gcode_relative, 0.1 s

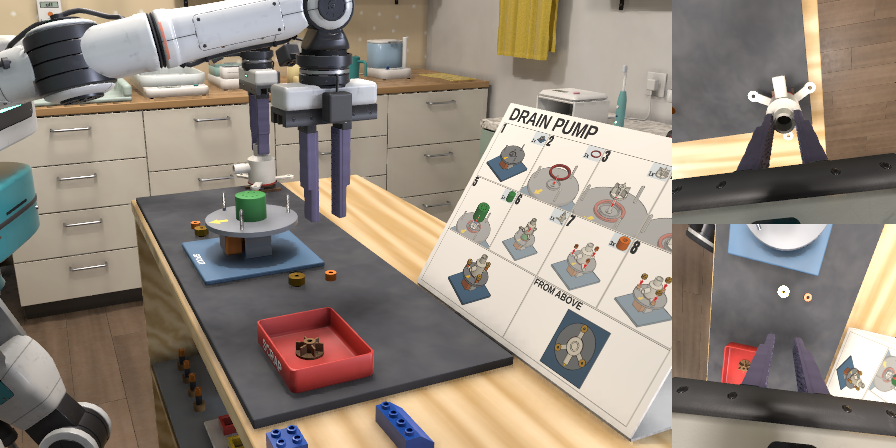R 636 -220 148, 0 0 -100, 91 42 0, 29. L 513 360 110, 0 0 -100, -35 94 0, 31. Camera 613 -1081 416, 4 95 -32, 100 -4 0

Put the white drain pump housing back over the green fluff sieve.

T2 G91 G1 X0.1 Y0.0 Z1.6 A0.0 B0.0 C0.0 S23.1
